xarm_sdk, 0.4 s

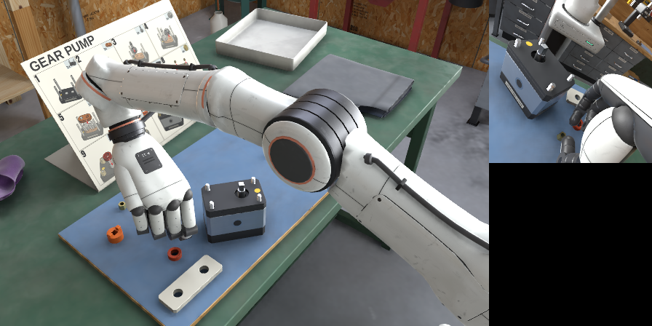R 662 -20 37, 0 0 -100, -95 32 0, 10, tips 24 44 155, 25 89 156, 9 62 105, -14 57 94, -30 56 85. Base. Camera 199 396 708, 44 -62 -64, -82 -58 0
arm.set_servo_cartesian([662.3, -20.2, 37.4, 179.9, -0.3, -108.8])
arm.set_gripper_position(60)
arm.move_thumb(24.3, 44.5, 154.8)
arm.move_index(24.8, 88.6, 156.2)
arm.move_middle(9.1, 62.1, 105.1)
arm.move_ring(-14.0, 57.2, 93.7)
arm.move_little(-29.9, 55.6, 84.8)
base.move(0.0, 0.0, 0.0)

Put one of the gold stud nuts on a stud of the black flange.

arm.set_servo_cartesian([663.6, -20.5, 10.4, 180.0, -0.2, -108.8])
arm.set_gripper_position(61)
arm.move_thumb(24.2, 44.3, 154.7)
arm.move_index(24.7, 88.6, 156.1)
arm.move_middle(9.1, 62.3, 105.2)
arm.move_ring(-14.0, 57.4, 93.8)
arm.move_little(-29.7, 55.7, 84.0)
